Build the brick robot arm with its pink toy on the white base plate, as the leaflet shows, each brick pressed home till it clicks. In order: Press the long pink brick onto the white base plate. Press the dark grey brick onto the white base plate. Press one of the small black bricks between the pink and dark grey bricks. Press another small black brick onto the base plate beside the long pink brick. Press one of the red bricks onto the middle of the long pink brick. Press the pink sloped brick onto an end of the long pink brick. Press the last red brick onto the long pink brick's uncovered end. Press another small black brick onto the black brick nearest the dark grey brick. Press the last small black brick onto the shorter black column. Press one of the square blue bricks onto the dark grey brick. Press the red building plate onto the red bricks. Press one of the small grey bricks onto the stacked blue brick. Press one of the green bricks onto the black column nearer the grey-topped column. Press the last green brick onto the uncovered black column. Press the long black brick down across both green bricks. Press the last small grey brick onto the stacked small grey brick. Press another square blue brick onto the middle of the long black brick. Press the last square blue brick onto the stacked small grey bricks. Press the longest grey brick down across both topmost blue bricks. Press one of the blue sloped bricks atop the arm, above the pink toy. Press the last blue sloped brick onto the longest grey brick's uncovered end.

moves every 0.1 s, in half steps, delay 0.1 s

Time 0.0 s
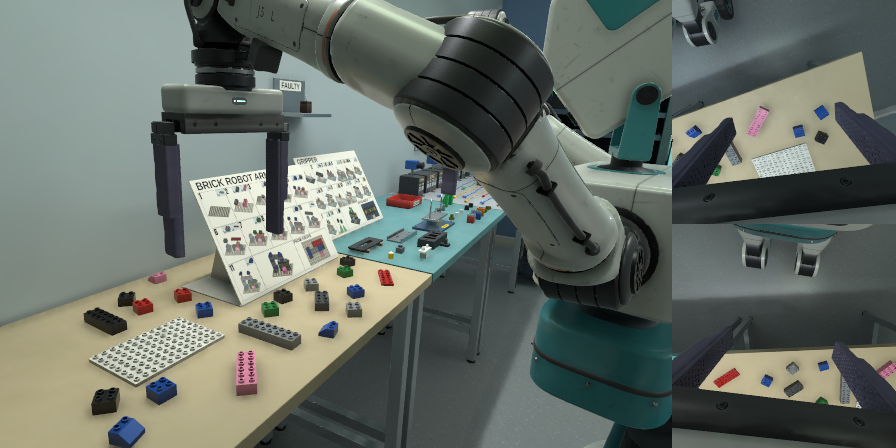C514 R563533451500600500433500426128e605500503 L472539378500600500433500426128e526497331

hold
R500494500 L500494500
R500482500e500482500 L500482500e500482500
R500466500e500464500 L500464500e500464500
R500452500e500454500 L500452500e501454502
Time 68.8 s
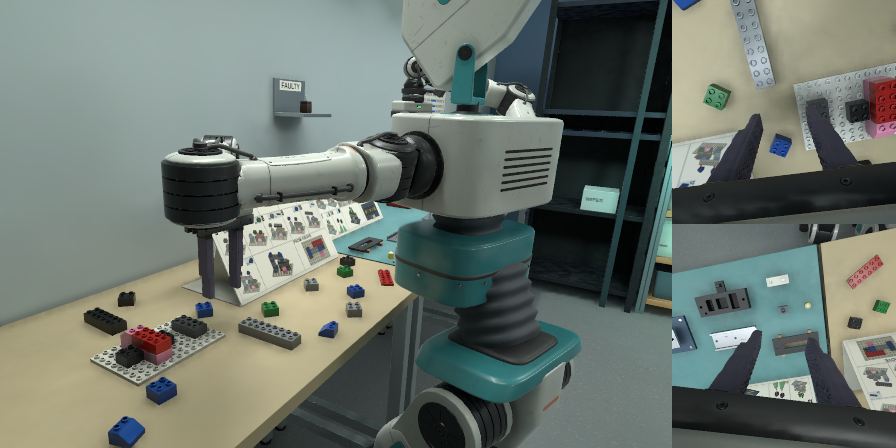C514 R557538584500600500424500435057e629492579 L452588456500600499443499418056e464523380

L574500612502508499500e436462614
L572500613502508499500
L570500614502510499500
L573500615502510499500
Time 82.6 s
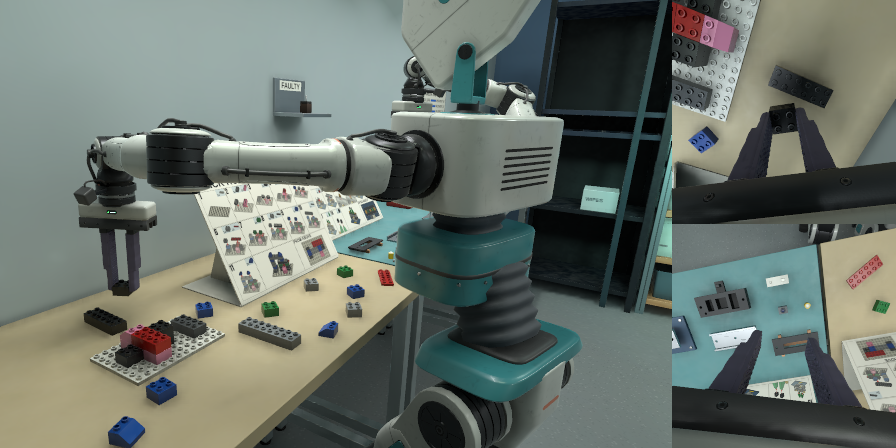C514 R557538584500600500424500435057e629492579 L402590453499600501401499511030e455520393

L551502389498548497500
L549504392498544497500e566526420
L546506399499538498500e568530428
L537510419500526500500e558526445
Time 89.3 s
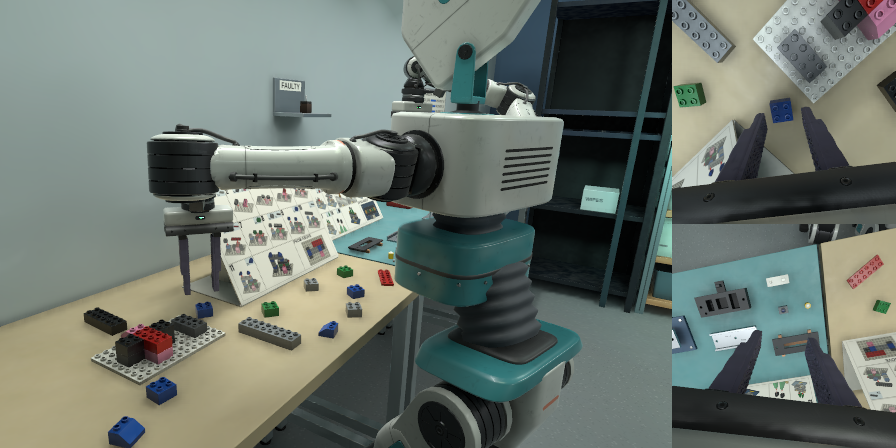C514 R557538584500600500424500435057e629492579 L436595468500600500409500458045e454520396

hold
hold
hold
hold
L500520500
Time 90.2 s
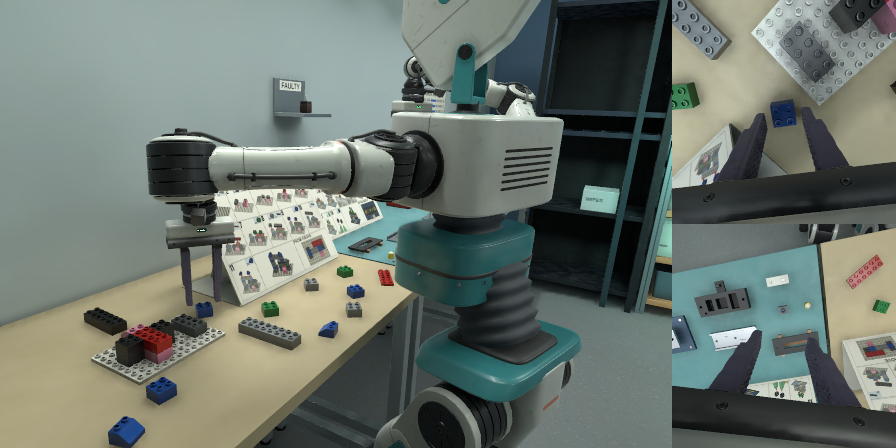C514 R557538584500600500424500435057e629492579 L436602468501600500409501459045e453521396

L500514500501500502460
L500506500500500500460
L500502500500500500460
L500500500500500500460
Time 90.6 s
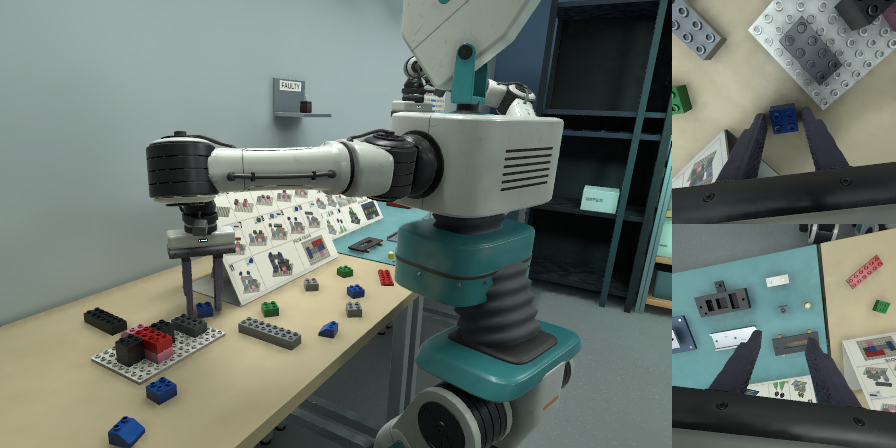C514 R557538584500600500424500435057e629492579 L436606468500600500409500459042e453521397

hold
hold
L500494500500498500500
L501474497500494500500
L499450491500484500500
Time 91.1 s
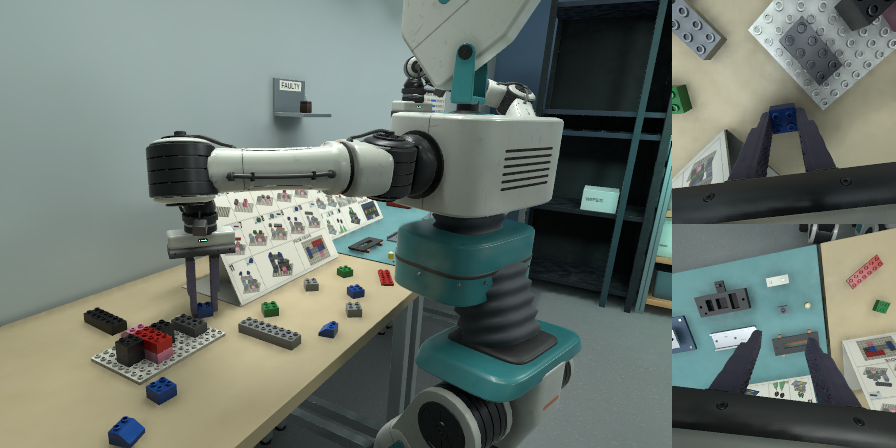C514 R557538584500600500424500435057e629492579 L436606468500600500409500458030e453521397

L499438468500460500500
L498442440500438500500
L496468418499430498500
L498496412499436498500
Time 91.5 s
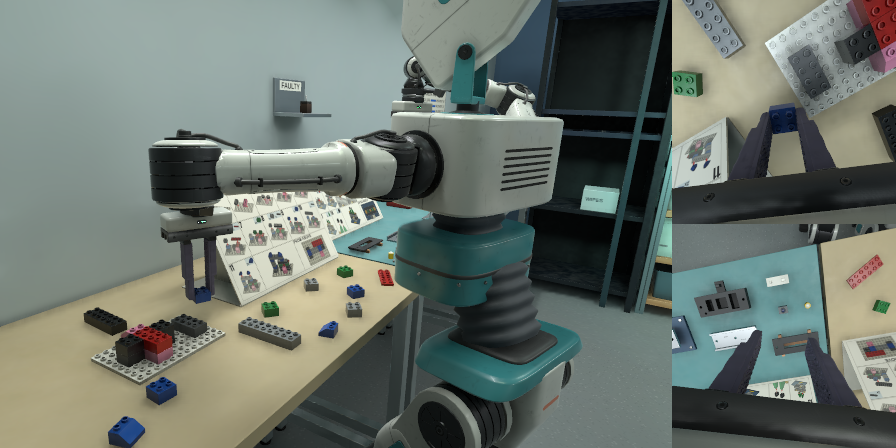C514 R557538584500600500424500435057e629492579 L436594461499600501424500435030e457521389

L499518437497460499500
L499526468498484501500
L498518489
L498506497500498500500
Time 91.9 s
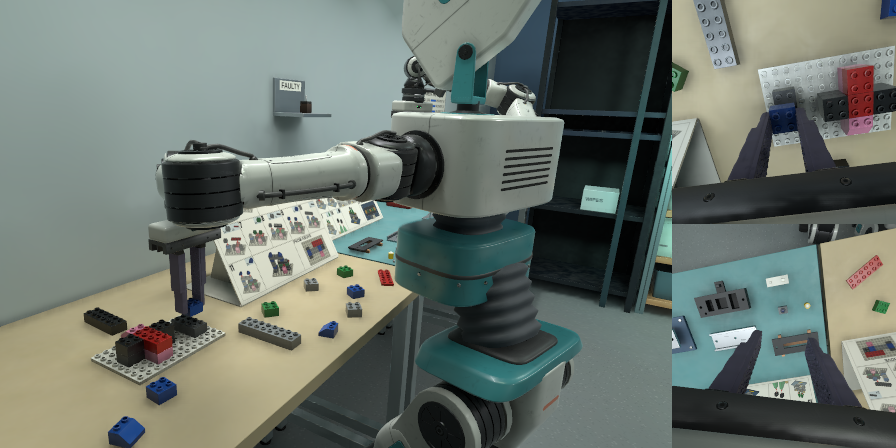C514 R557538584500600500424500435057e629492579 L436596448500600500449500414030e465523379

L500500500
hold
hold
L497508499
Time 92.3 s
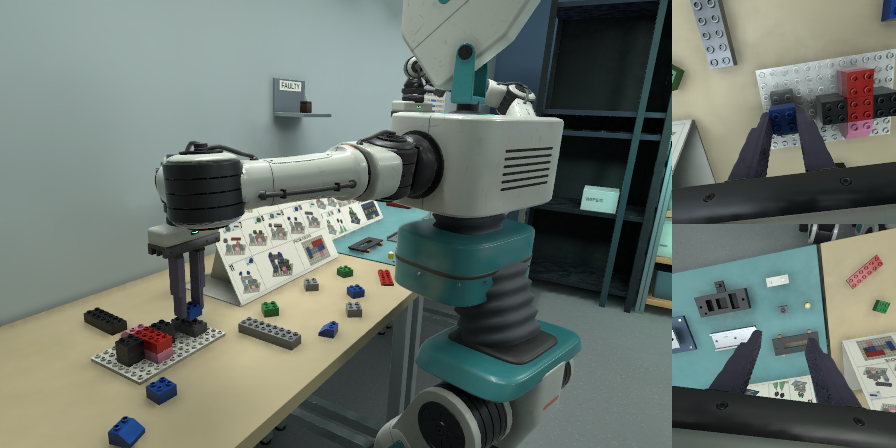C514 R557538584500600500424500435057e629492579 L435597447500600500450500413030e465523379

L494516501
L498512504
L500506504
L500502500
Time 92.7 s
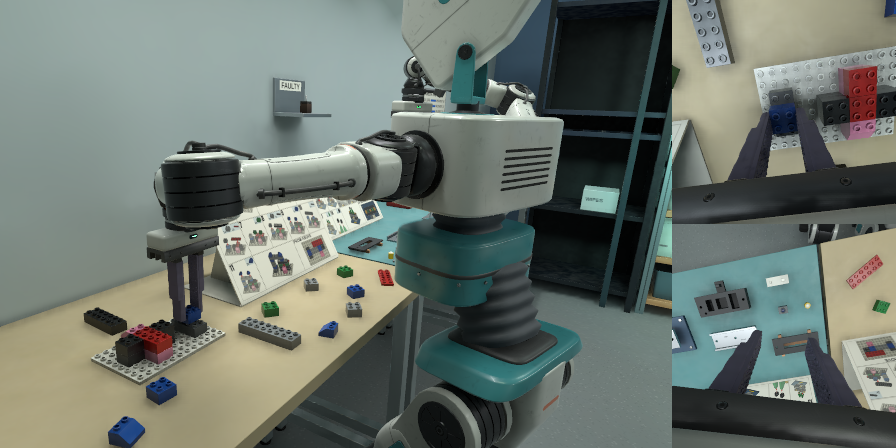C514 R557538584500600500424500435057e629492579 L435599448500600500450500414030e464523379

L495502496
L498504497
L504504500
L506508501
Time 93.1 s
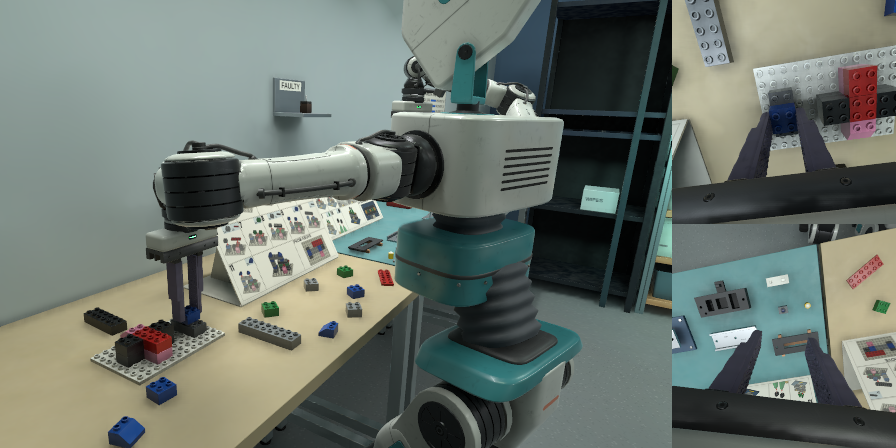C514 R557538584500600500424500435057e629492579 L434599448500600500450500414030e465523379

L500514500
L500520500
L500524500
L500522500
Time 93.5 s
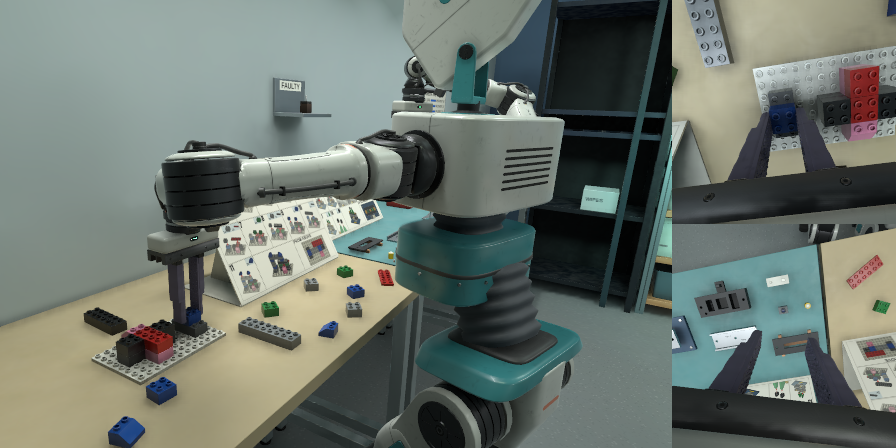C514 R558538584500600500424500435057e629492579 L435600448500600500450500414030e464523379

hold
hold
L500512500
L501504502500500500515
L501502502500500500513
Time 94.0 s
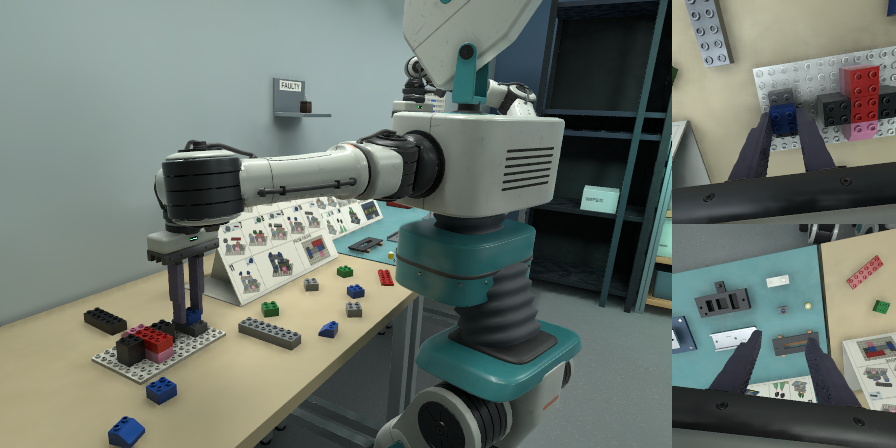C514 R558538584500600500424500435057e629492579 L435600448500600500450500413030e464523379

hold
hold
hold
hold
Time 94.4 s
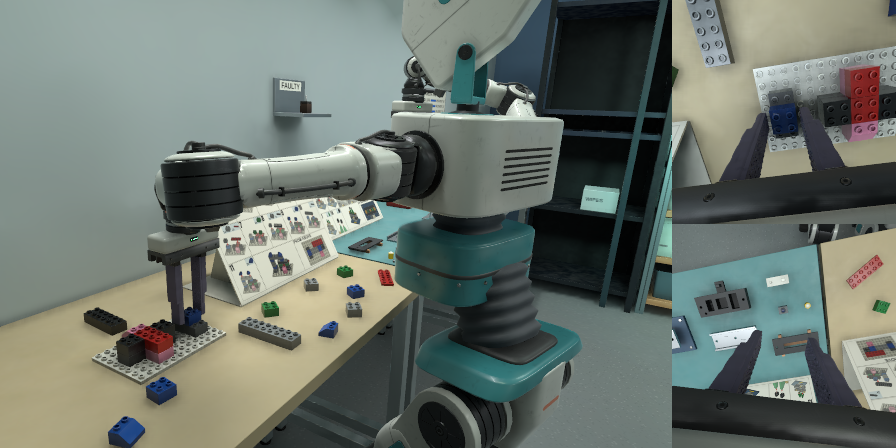C514 R557538584500600500424500435057e629492579 L435600448500600500450500413043e464523379

L500496500
L501480502
L506464506500500500540
L529464524500498500540
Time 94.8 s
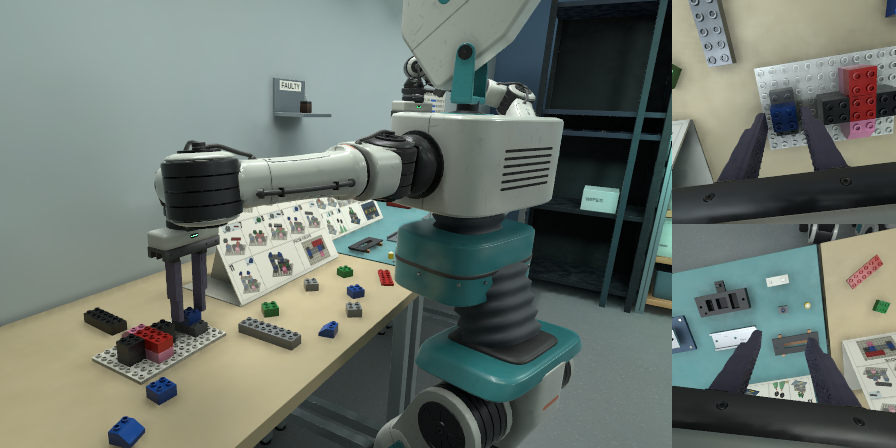C514 R557538584500600500424500435057e629492579 L435597448500600500450500413043e464523379

L555474544500496500540
L577484561500492500540
L593494572499488498540
Re502500499 L599500577499484498540e455484565
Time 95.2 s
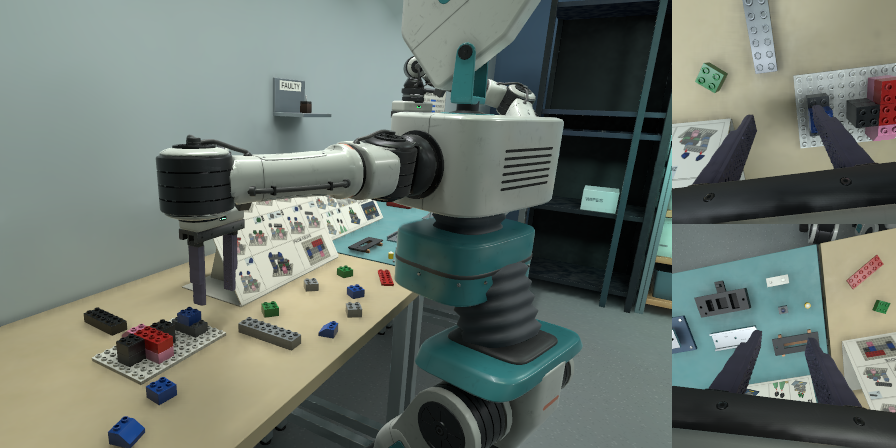C514 R557538584500600500424500435057e629492579 L448592459499600500454500411084e461522383

L601502576500482500528e454476578
L598498576502482499500
L599500577501484497500
L599502577501484497500
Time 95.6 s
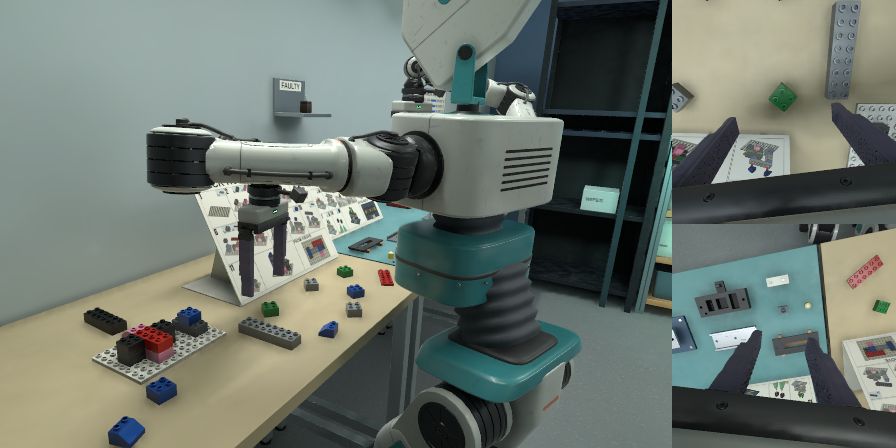C514 R557538584500600500424500435057e629492578 L473592477499600499467499406120e449517407

L602502578502484499500e475476635
L601500576502484499500e488478641
L599498577502484499500e504482643
L599500580503482498500e516492640
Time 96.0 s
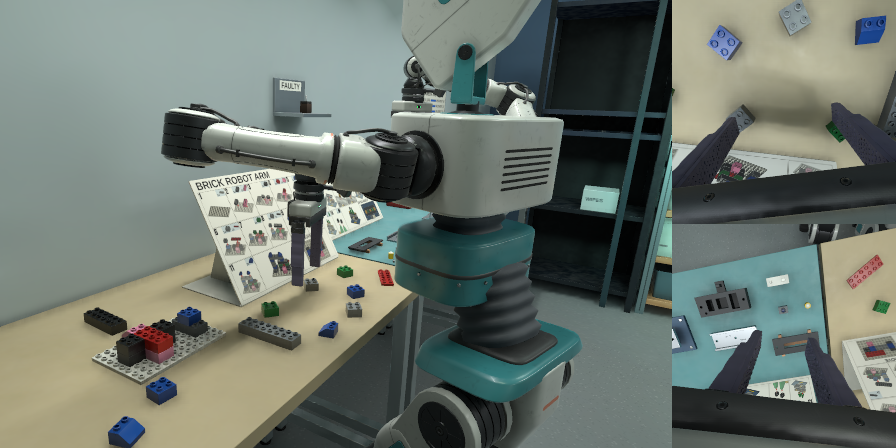C514 R557538584500600500424500435057e629492578 L494592494499600499479499402120e446512438

L600500579503482498500e531496638
L600500579501484497500e544494633
L600502579501484497500e559498626
L599500580502484499500
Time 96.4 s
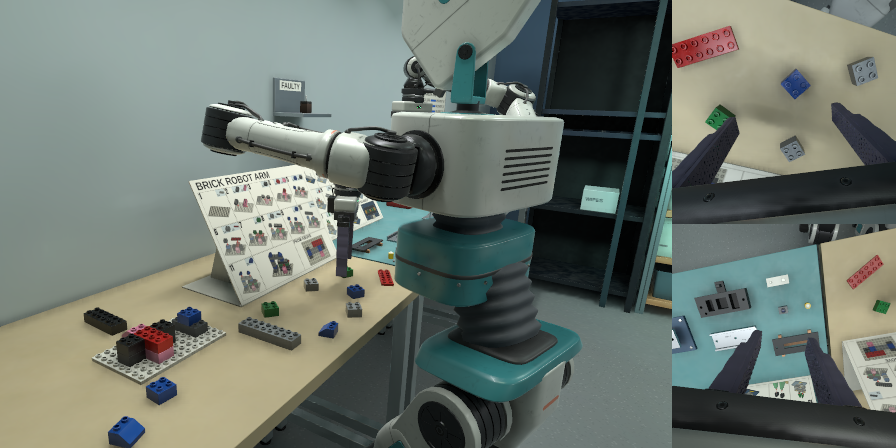C514 R557538584500600500424500435057e629492578 L513592508499600499490499401120e453511462

L598500578502484499500
L591506571503488498500
L578512562503492498500
L553520545
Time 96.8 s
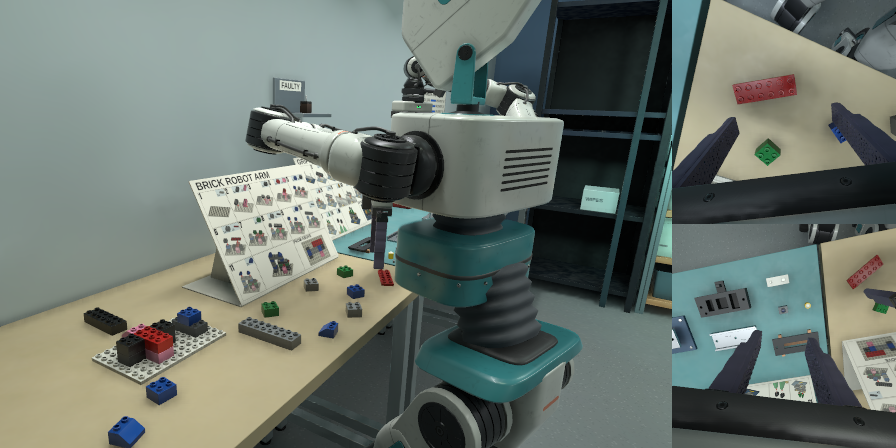C514 R557538584500600500424500435057e629492578 L534593523500600499500499400120e468512485

L528526527
L508518514
hold
hold
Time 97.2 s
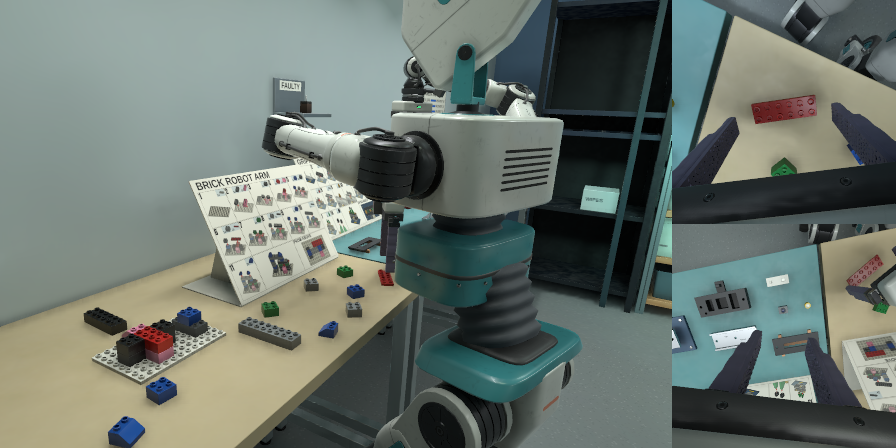C514 R557538584500600500424500435057e629492578 L539597528500600499501499400120e476516492

hold
L499520498e500500500
L501538497e502514503
L499544498500502500500e502520503
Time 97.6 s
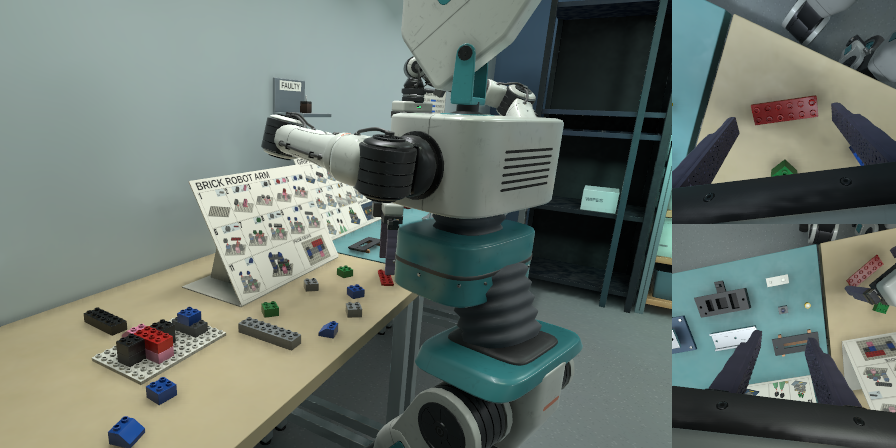C514 R557538584500600500424500435057e629492578 L539600528500600500501500400120e475516492

L498540501e502524503
L498528501e501518502
L500514500500500500460
L500506500500500500460
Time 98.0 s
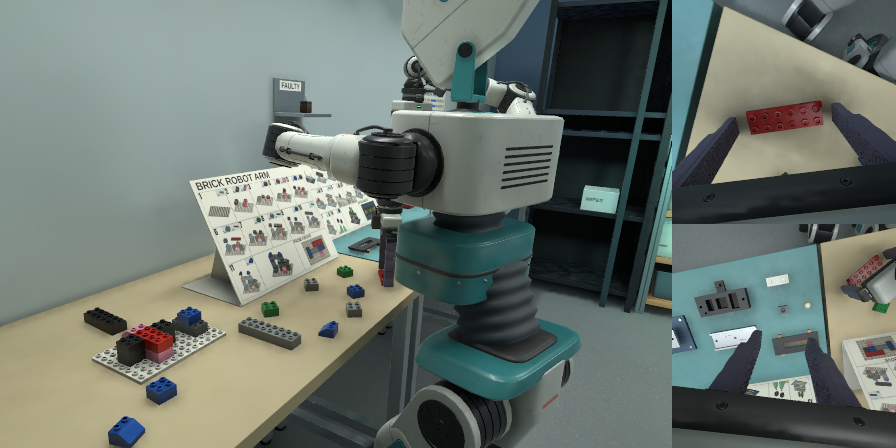C514 R557538584500600500424500435057e629491579 L539607528500600500500500400120e476520492

L501500502500500500460
hold
hold
L500500500500500500460
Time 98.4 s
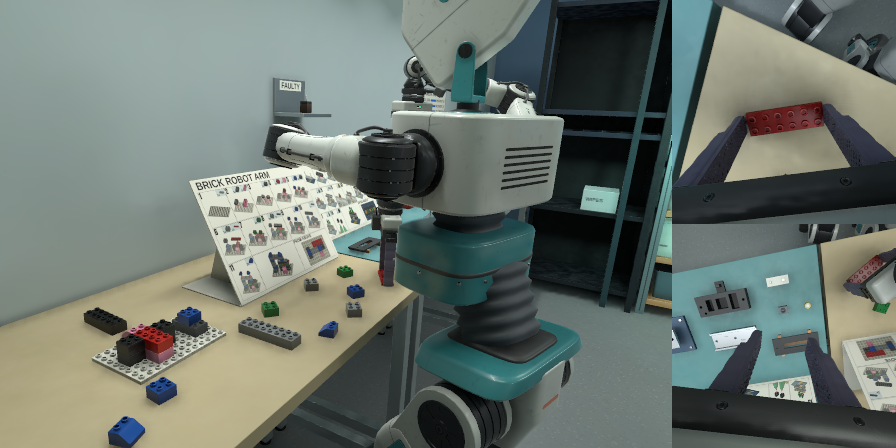C514 R557538584500600500424500435057e629492579 L539608528500600500500500400095e476520492

L499496498500500500490
L499476498500500500490
L492454495500500500490
L472434473500502500500
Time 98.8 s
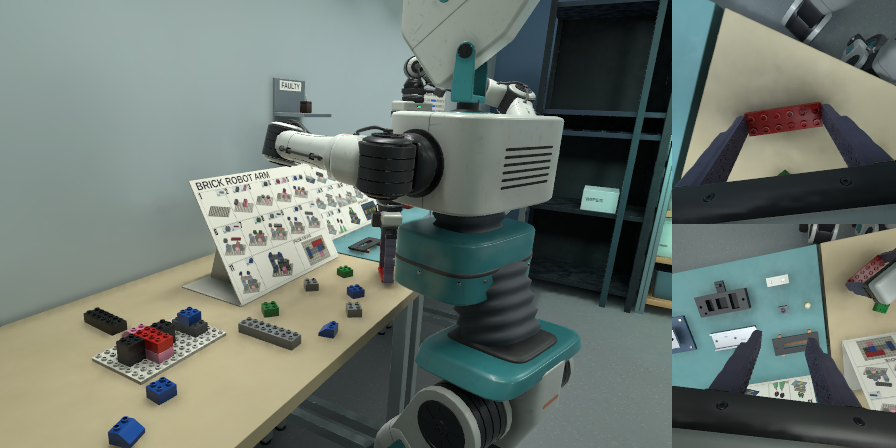C514 R557538584500600500424500435057e629492579 L539604528500600500500500400095e476519492

L448426450500506500500
L426442430500510500500
L413464415498512501500e427474404
L407484409498514501500e424482385
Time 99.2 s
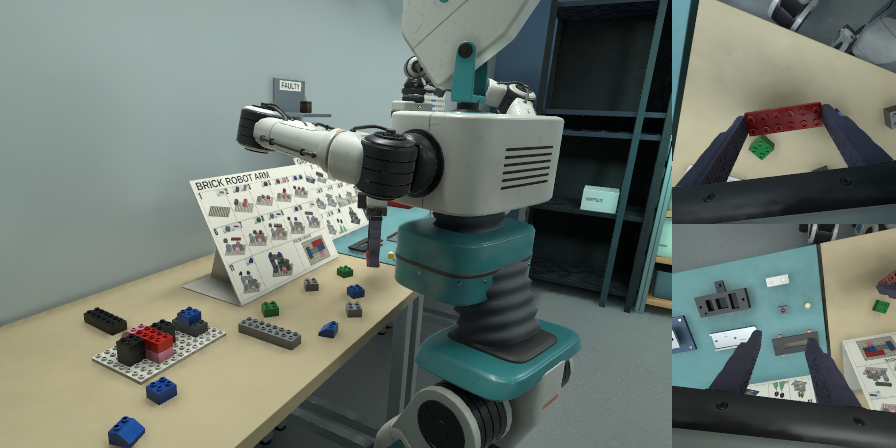C514 R557538584500600500424500435057e629492578 L524590514500600501494501400095e460510475

L405494406497516502500
L405498406496516500500
L405500406497514499500
L402502405498514501500
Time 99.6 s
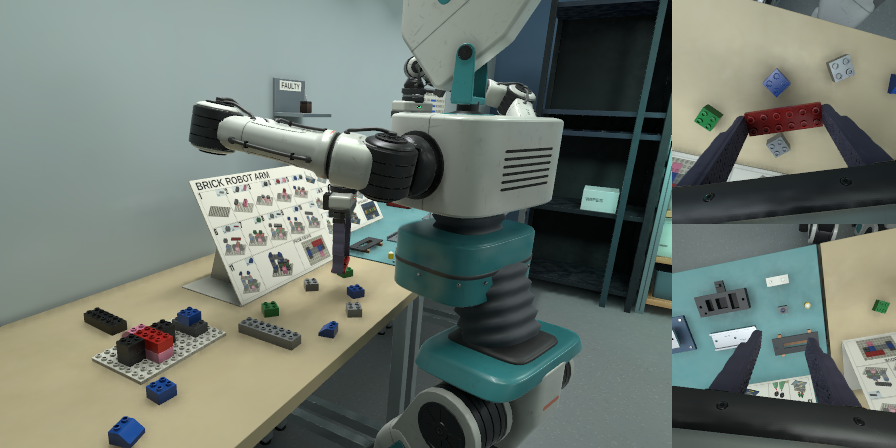C514 R557538584500600500424500435057e629492578 L506589497501600501483501401095e450510453

L402502405497514502500
L403502407497514502500e512516333
L405502406498516501500
L405502406498516501500
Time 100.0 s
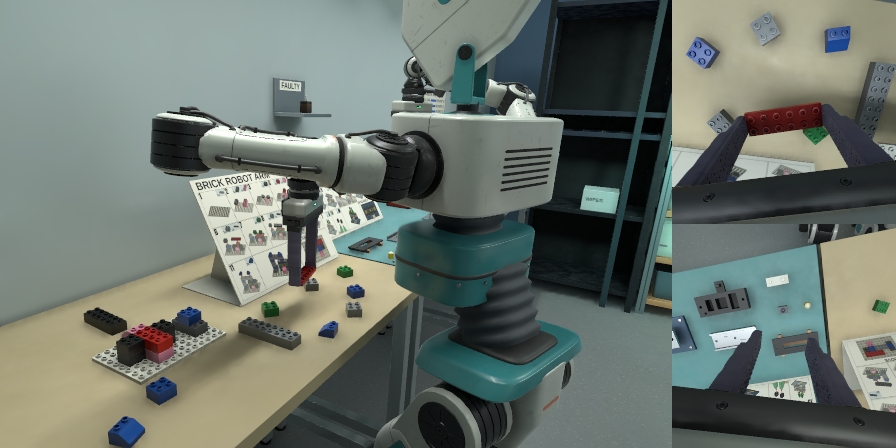C514 R557538584500600500424500435057e629492578 L485589477501600501473501404095e447514416

L405502406497514502500
L403500407497514502500
L402500405498516501500
L402502405498516501500
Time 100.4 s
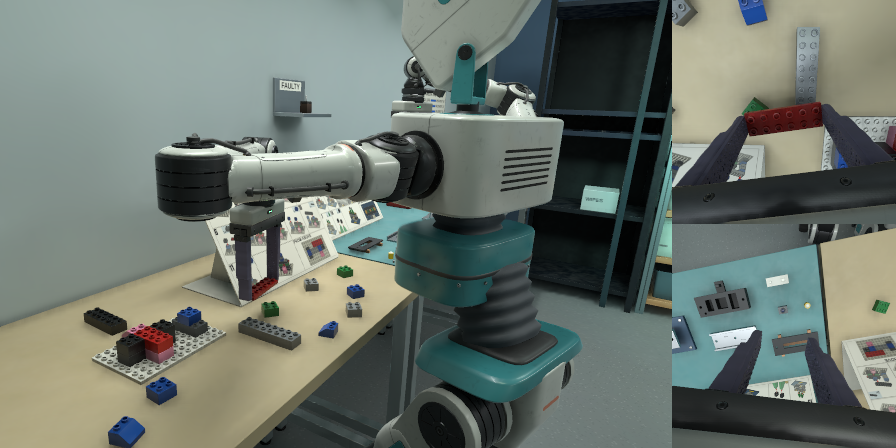C514 R557538584500600500424500435057e629492578 L465589457501600501462501407095e461522384

L402502405497514502500e562528441
L402504405497512502500
L406506408498512501500
L415508416498508501500
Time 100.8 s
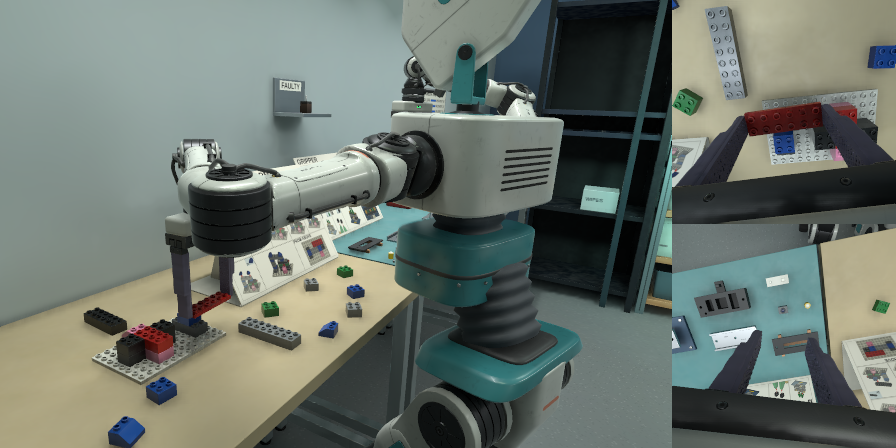C514 R557538584500600500424500435057e629492578 L444589437501600501453501412095e475528370

L428510429498504504500
L449516452498502504500e509504495
L471522471e505506497
L488516488e502504499
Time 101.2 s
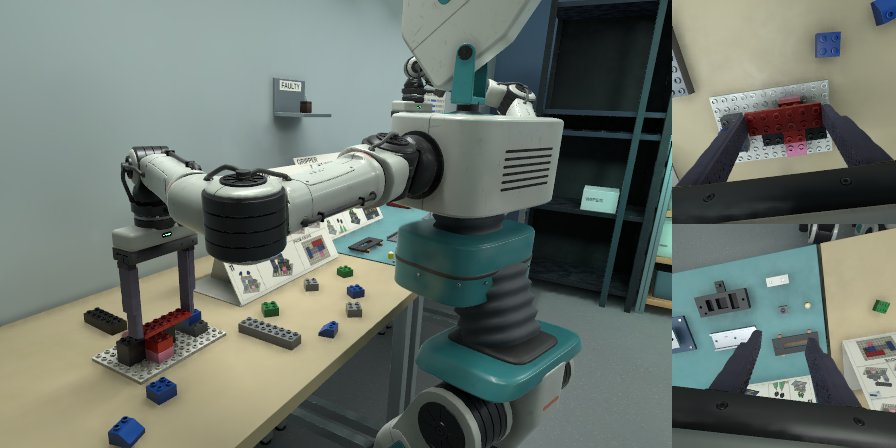C514 R557538584500600500424500435057e629492578 L431593424500600500450500413095e479529367

L495506496
hold
hold
L501510497
L502516496
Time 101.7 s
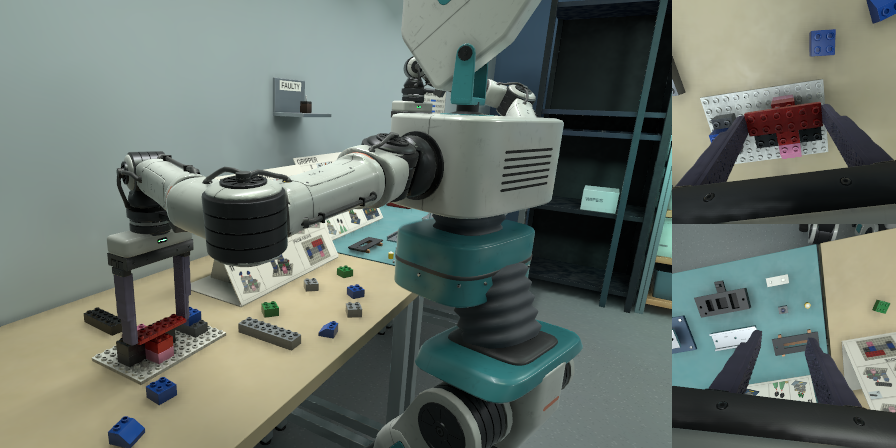C514 R557538584500600500424500435057e629492578 L430593423500600500450500413095e479529366

L502512499
L502506503
L498504501
L496504498
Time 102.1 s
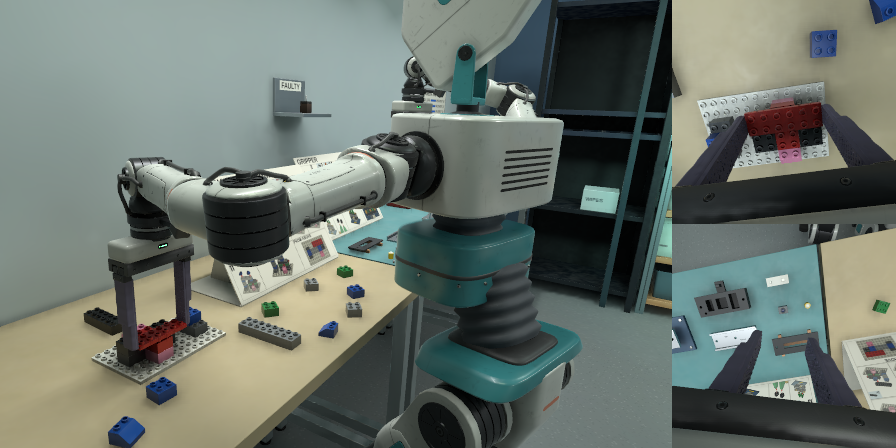C514 R557538584500600500424500435057e629492578 L430596423499600500450499413095e480529366

L501504497
L504506500
L504510500
L502518499
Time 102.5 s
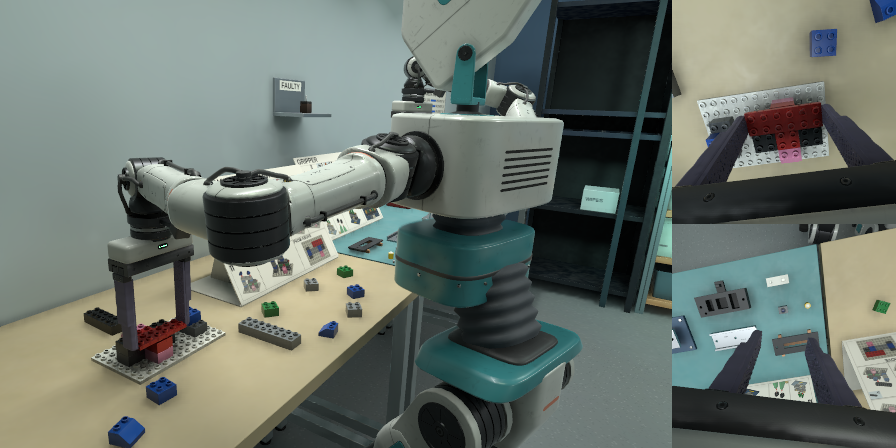C514 R557538584500600500424500435057e629492578 L430596423499600500450499413095e480529366

L502524499
L502524499
L502524499501500497500
hold
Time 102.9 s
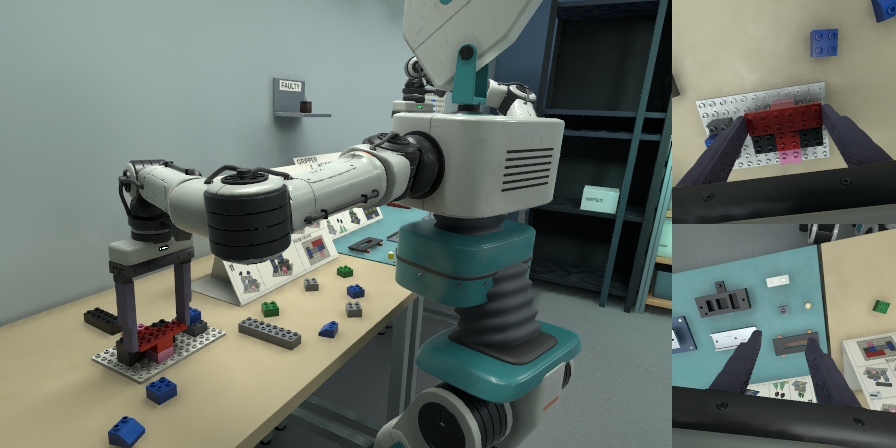C514 R558538584500600500424500435057e629492578 L430597423499600500450499413095e480529366

hold
L500514500
L499504503500500500514
L499502503500500500512
hold
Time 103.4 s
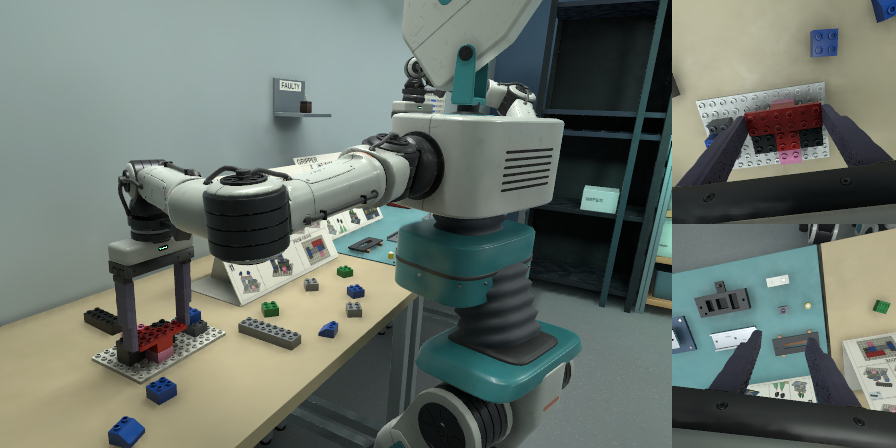C514 R557538584500600500424500435057e629492578 L430597423499600500450499413095e480529366

hold
L500496500
L501480502
L507466507500500500460
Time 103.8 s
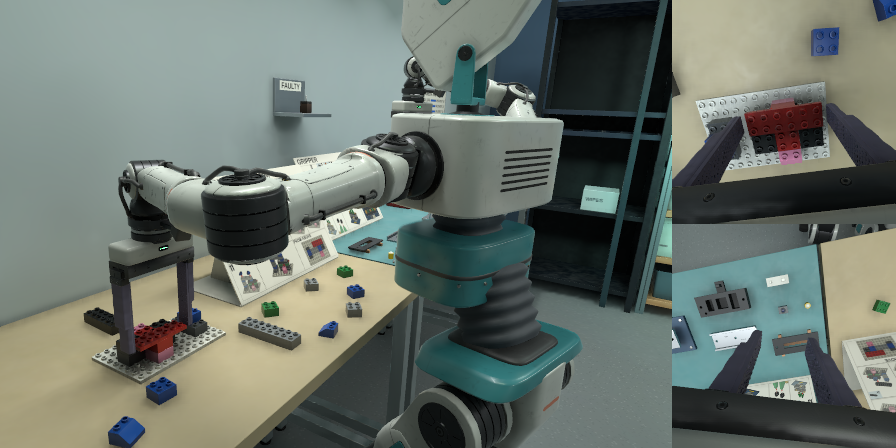C514 R557538584500600500424500435057e629492578 L430597423499600500450499413107e479529366

L524466528500504500460
L545476550499510498471e484504512
L565486571497520495500
L577492584496530493500
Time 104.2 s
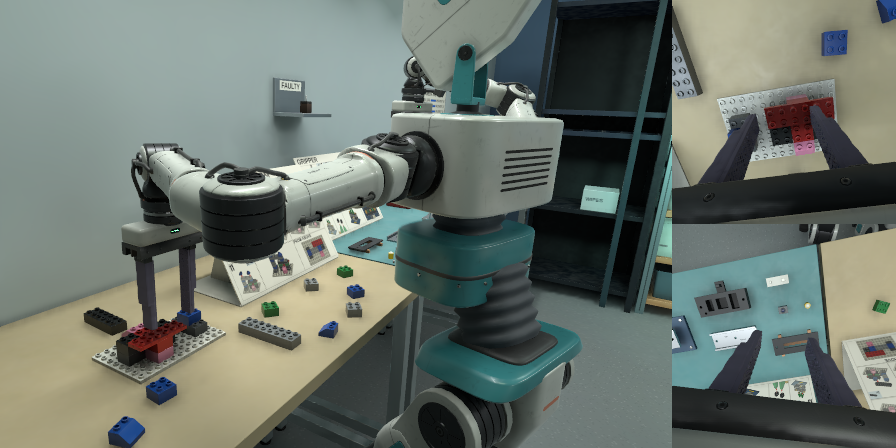C514 R557538584500600500424500435057e629492578 L435590429499600500447499415067e478529368

L585498589495534491500
L589498588494536490500
L595500582494536490500
L598500576493536493500
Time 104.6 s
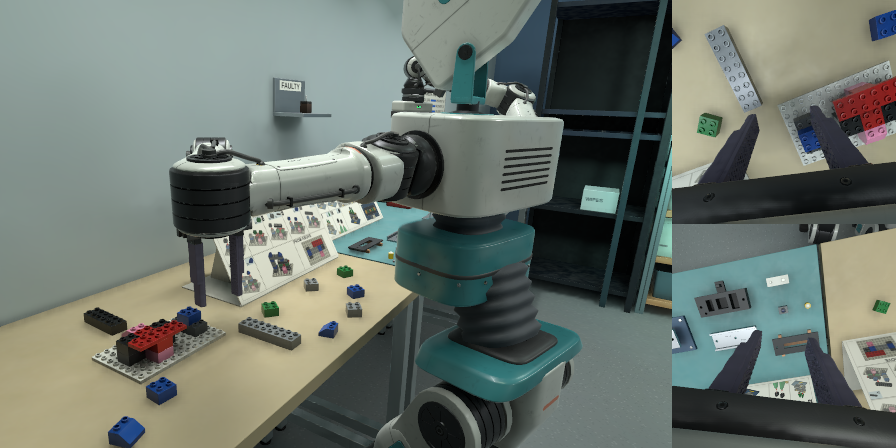C514 R557538584500600500424500435057e629492578 L456589450504600493426499433067e462523382

L605500567493538493500
L609500559493538493500e444472603
L613500550493536493500e451470619
L615500542491536494500e460468637
